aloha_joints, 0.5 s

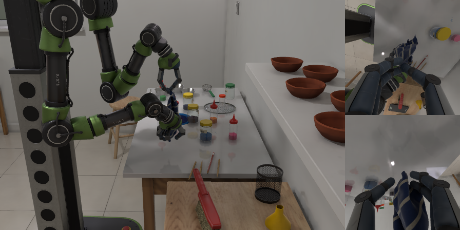R joints -26 -15 118 10 -54 -144, 395 30 78, -5 57 -82, -100 -2 4, 31, tips 0 -25 146, 12 24 147, -12 23 146. L joints -30 3 144 -24 -112 -151, 388 77 270, 1 -10 -100, 98 22 -1, 0, tips 0 4 141, 12 -7 145, -12 -6 145. Torso joints 618. Base. Camera 507 -1347 728, -7 93 -37, 100 7 -1
[-0.527, 0.047, 2.521, -0.415, -1.948, -2.637, 0.00, 0.000, 0.004, 0.141, 0.012, -0.007, 0.145, -0.012, -0.006, 0.145, -0.449, -0.262, 2.051, 0.173, -0.949, -2.512, 0.25, 0.000, -0.025, 0.146, 0.012, 0.024, 0.147, -0.012, 0.023, 0.146, 0.618, 0.000, 0.000, 0.000]

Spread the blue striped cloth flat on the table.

[-0.527, 0.047, 2.521, -0.415, -1.948, -2.637, 0.00, 0.000, -0.009, 0.135, 0.012, 0.006, 0.139, -0.012, 0.006, 0.138, -0.449, -0.262, 2.051, 0.173, -0.949, -2.512, 0.19, 0.000, -0.021, 0.146, 0.012, 0.020, 0.147, -0.012, 0.020, 0.146, 0.618, 0.000, 0.000, 0.000]
